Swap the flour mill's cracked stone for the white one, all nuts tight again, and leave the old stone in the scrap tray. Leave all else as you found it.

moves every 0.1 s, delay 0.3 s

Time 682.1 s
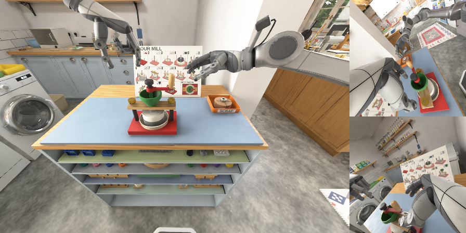C539 R518533354412545483482501598064t512511634i526591636m507591635r489543571e637531290 L458525348500600499405500469042t512489634i516409636m507453580r489457571e375494282

R513495493501501493500 L481501494500490500500
R513494493502501493500 L482502494500490500500
R513494493501501493500 L482502494500490501500
R513493493501502493500 L482501494500490501500
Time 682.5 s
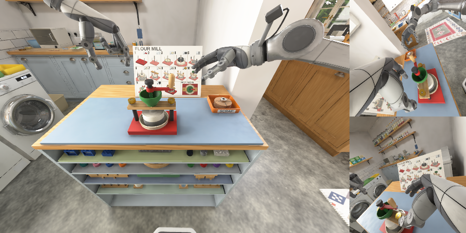C539 R524532352417554486484501599064t512511634i526591636m507591635r489543571e639526285 L451525346501600499411500455042t512489634i516409636m507453580r489457571e369496275

R513494493501502493500 L482500495500490500500
R513494492502501494500 L482500494500490500500
R512495492501501494500 L482501494500490500500
R511495493501501494500 L484501495500491501500
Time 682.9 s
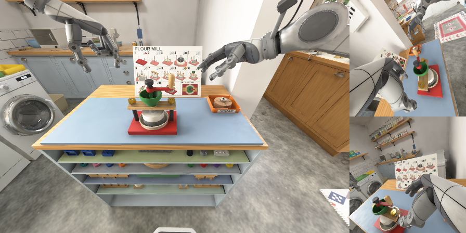C539 R529530349422562489487501599064t512511634i526591636m507591635r489543571e640522280 L443526345500600499418500443042t512489634i516409636m507453580r489457571e365499269

R509495494501501494500 L486501496500493501500
R507497496 L490500497500495500500
R505498497500500498500 L494500498500497500500
R502499498500500499500 Le501497498
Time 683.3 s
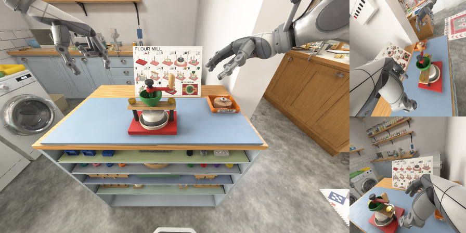C539 R534529347427568491488500599064t512511634i526591636m507591635r489543571e641520277 L436527343500600499426499433042t512489634i516409636m507453580r489457571e362502264

L499499499
hold
hold
hold
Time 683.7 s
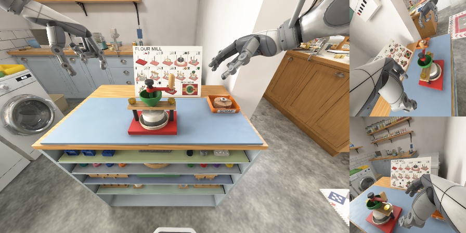C539 R535529346429569492489500599064t512511634i526591636m507591635r489543571e642519276 L435527343500600499428499431042t512489634i516409636m507453580r489457571e361501262

hold
hold
hold
hold
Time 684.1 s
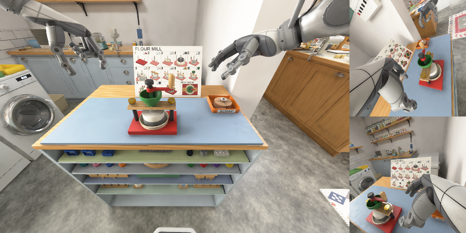C539 R535529346429569491489500599064t512511634i526591636m507591635r489543571e642519276 L434527343500600499428499431042t512489634i516409636m507453580r489457571e361501262

hold
hold
hold
hold
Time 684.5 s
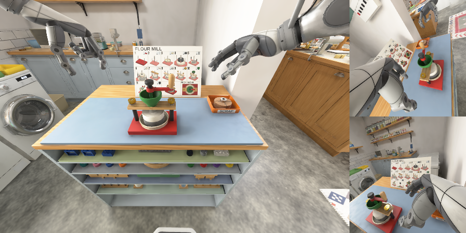C539 R535529346429569491489500599064t512511634i526591636m507591635r489543571e642519276 L435527343500600499428499431042t512489634i516409636m507453580r489457571e361501262

done
